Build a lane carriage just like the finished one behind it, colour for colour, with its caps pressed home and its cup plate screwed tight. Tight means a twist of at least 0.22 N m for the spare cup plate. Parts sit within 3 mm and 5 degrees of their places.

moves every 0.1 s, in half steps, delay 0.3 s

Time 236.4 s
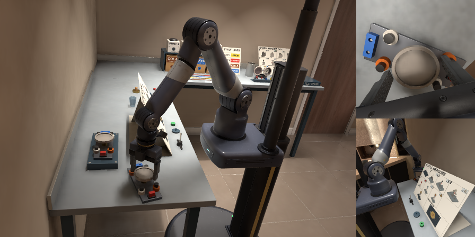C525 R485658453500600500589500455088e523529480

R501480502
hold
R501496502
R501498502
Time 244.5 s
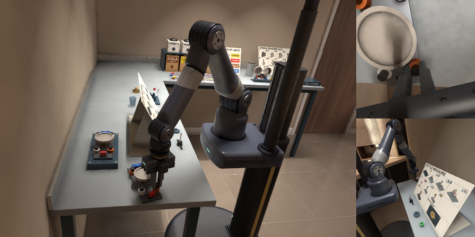C525 R498663443500600500586500552015e527530472

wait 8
R501492502500500500514
R501492502500500500513
hold
hold
R503498503
R501492504
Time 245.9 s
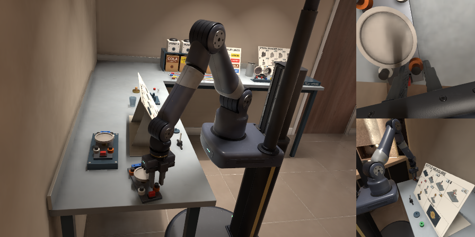C525 R498662443500600500586500552028e528529473

R501482502
R501470502
R501458502
R501446502
R506436511500496500505
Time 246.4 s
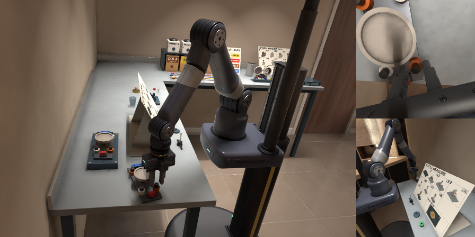C525 R498660443500600500586500552028e529528473

R515430524500492500500
R524430540500488500509
R531442555500482500500
R536450563500478500509
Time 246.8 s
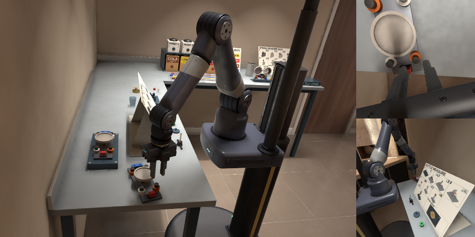C525 R498649444500600500585500553033e534522479

R539452564502476499500
R539454564502476499509
R539454564500476500500
R538454563500478500508
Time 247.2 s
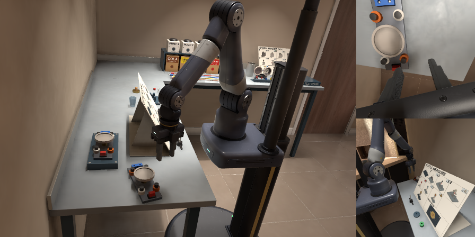C525 R504636454500600499578501563050e545512491

R536458561502480499500
R531462555502480499506
R528468547500482500500
R526470541500486500504
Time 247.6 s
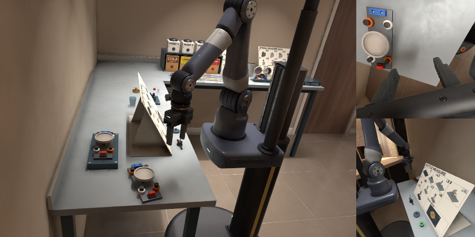C525 R512627466499600499567501575063e559506505

R521474535501488497500
R518478530502490499500
R514484525502492499500
R509490518500494500503
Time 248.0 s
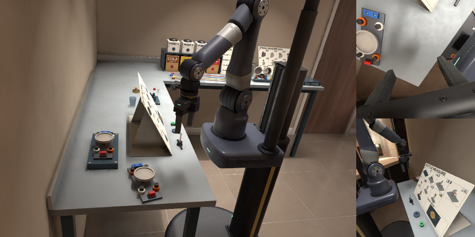C525 R520618478499600499554501584077e572504515

R504492511
hold
hold
hold
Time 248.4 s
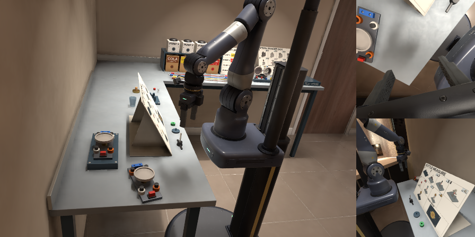C525 R523614484500600499549501587080e579504520

hold
hold
R498500501
hold
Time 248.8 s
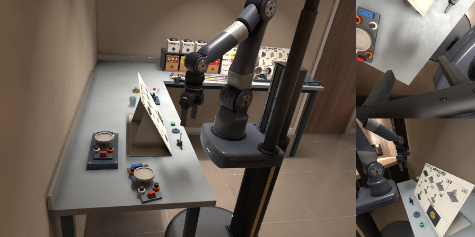C525 R523614484500600499549501587080e580504521

hold
hold
hold
hold
hold
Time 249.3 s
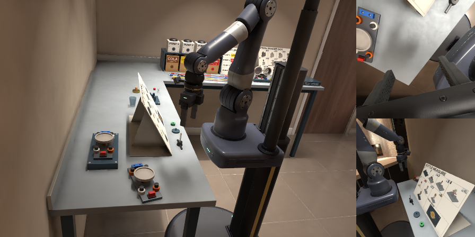C525 R523614484500600499549501587080e579504520

hold
hold
hold
hold
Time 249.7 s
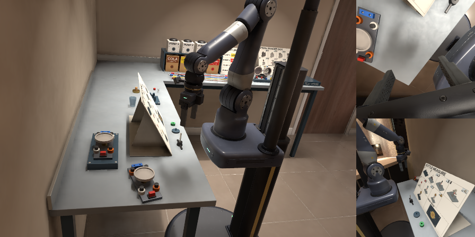C525 R523614484500600499549501587080e579504520

hold
hold
hold
hold
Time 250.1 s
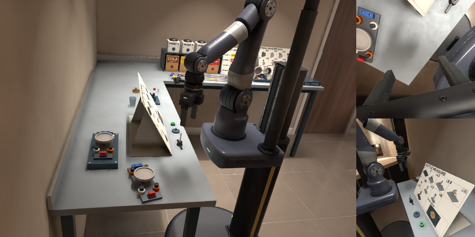C525 R523614484500600499549501587080e579504520

done
